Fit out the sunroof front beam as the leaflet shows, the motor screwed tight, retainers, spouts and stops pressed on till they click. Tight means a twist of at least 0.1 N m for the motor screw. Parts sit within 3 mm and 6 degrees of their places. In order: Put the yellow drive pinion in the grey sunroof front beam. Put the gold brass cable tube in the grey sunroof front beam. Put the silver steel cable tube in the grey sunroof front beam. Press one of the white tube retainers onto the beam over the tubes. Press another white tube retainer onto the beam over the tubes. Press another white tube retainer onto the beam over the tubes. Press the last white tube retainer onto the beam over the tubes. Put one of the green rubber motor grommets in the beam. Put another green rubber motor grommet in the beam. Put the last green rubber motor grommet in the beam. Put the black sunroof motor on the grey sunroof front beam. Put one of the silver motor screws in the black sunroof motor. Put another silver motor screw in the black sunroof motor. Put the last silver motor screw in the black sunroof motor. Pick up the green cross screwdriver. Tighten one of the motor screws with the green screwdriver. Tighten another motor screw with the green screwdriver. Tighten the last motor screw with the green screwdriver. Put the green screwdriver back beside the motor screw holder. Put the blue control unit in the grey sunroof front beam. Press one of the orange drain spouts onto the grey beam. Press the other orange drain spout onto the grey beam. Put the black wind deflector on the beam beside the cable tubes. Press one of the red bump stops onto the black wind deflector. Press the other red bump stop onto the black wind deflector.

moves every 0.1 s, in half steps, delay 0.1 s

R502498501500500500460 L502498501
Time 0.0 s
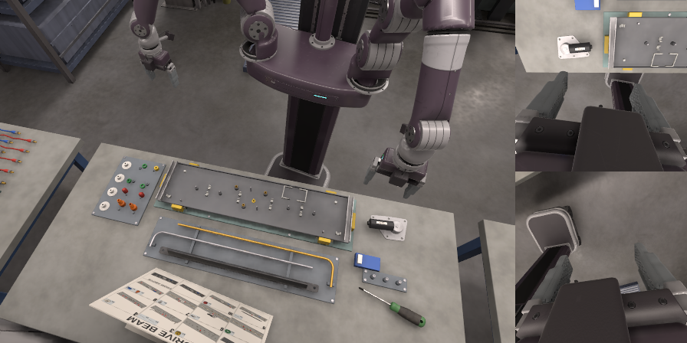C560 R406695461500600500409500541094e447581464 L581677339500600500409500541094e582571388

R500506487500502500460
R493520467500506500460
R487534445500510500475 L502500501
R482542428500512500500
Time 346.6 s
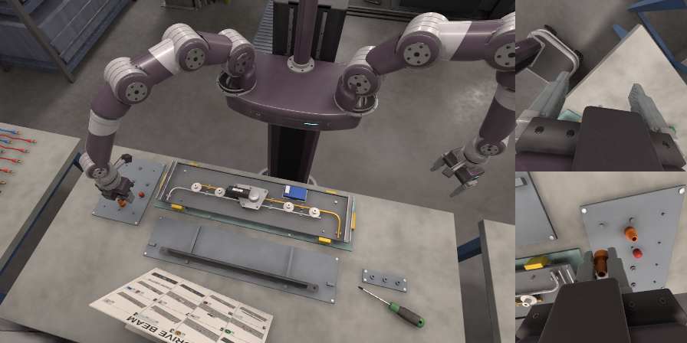C560 R382730356499600500403499523021e419624386 L647715362500600500534500406090e623595376

R598480500
R607494499
R608498500500500497500
R607498502
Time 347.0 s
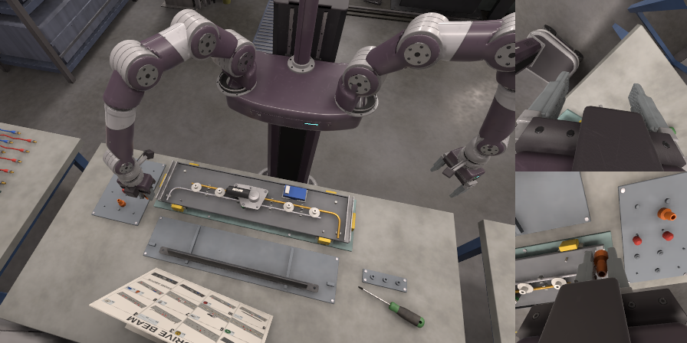C560 R403725356499600500403499523021e429611383 L647716362500600500534501406090e623595376

R607498502
R608500500
R608500500
R607498502
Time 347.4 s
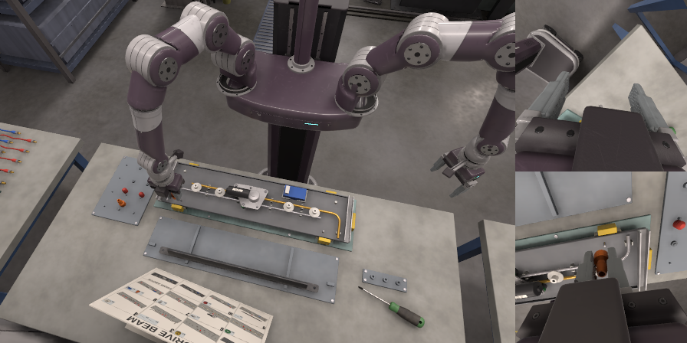C560 R427725356499600500403499523021e441605379 L647716362500600500534500406090e623595376

R607498502
R607500502
R607500502
R606500500
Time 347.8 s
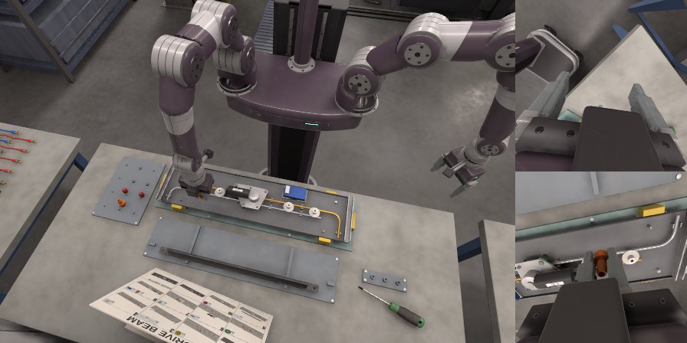C560 R450725356499600500403499523021e456602375 L647716362500600500534501406090e623595376

R606500500
R606498500
R607498502
R607500502
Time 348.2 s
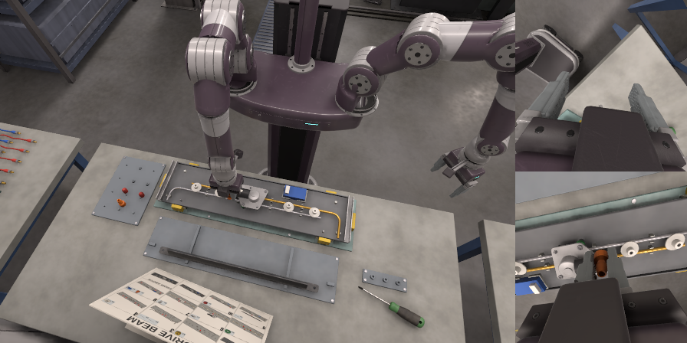C560 R474725355499600500403499523021e473601373 L647716362500600500534501406090e623595376

R607500502
R606500500
R606500500
R606500500
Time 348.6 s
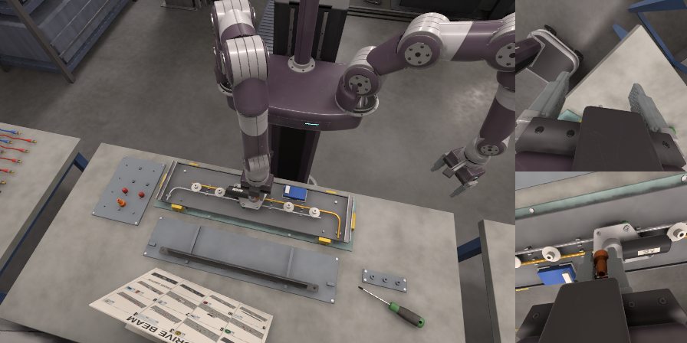C560 R497725355499600500403499523021e491601373 L647716362500600500534501406090e623595376

R607498502498500499500
R606498500
R607498499
R606500500
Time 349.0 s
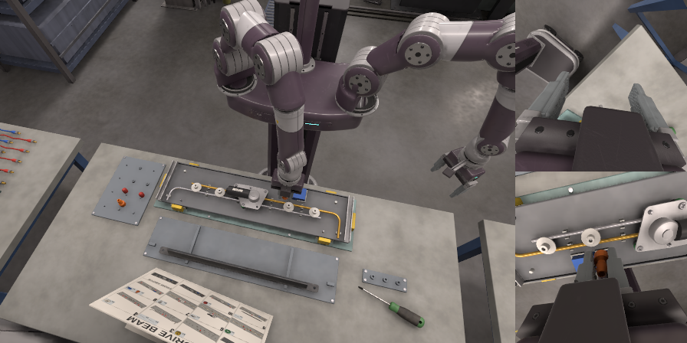C560 R521725355498600500403499523021e507603377 L647716362500600500534501406090e623595376

R606500500
R606500500
R606500500
R601508500
